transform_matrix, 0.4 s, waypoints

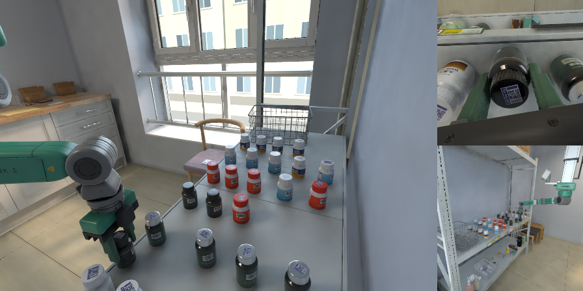R 553 -42 58, 1 0 -100, -18 98 0, 46. Base. Camera 935 -256 457, -44 80 -40, 89 46 -6
matrix: -0.983 -0.183 0.006 0.553 -0.183 0.983 0.004 -0.042 -0.006 0.003 -1.000 0.058; gripper: 0.046
base: 0.000 0.000 0.000

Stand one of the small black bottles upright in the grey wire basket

matrix: -0.983 -0.183 0.005 0.553 -0.183 0.983 0.004 -0.035 -0.005 0.003 -1.000 0.182; gripper: 0.042
